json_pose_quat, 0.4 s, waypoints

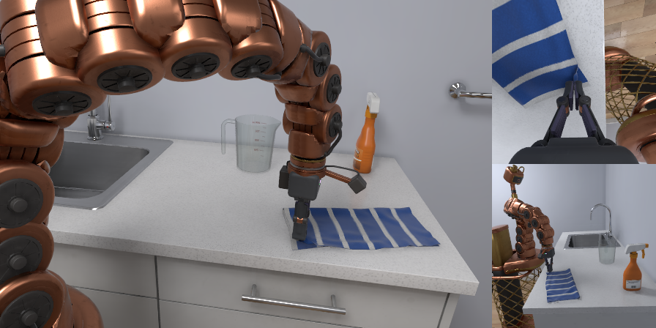R 337 -394 936, 0 0 -100, -99 16 0, 2. Camera -277 -361 1313, 92 12 -37, 14 -99 4
{"arm": {"position": [0.337, -0.394, 0.936], "rotation": [0.000, -0.647, 0.763, -0.002], "gripper": 0.002}}

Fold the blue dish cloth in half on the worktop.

{"arm": {"position": [0.332, -0.394, 0.936], "gripper": 0.001}}
